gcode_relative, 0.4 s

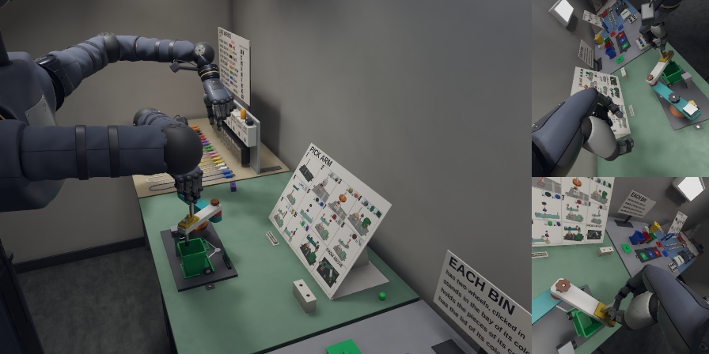R 407 61 243, 1 -1 -100, 74 -67 1, 4, tips 17 32 125, 16 58 126, 7 45 63, -10 43 56, -22 42 51. L 497 340 342, 0 0 -100, -36 93 0, 23, tips 15 -21 124, 15 -74 126, 6 -43 74, -10 -41 66, -21 -39 59. Base. Camera 426 -872 788, 17 87 -47, 98 -18 1

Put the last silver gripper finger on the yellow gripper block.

T1 G91 G1 X-1.8 Y0.6 Z-34.2 A0.1 B-0.1 C0.3 S0.0
T2 G91 G1 X0.0 Y0.0 Z0.0 A0.0 B0.0 C0.0 S23.0
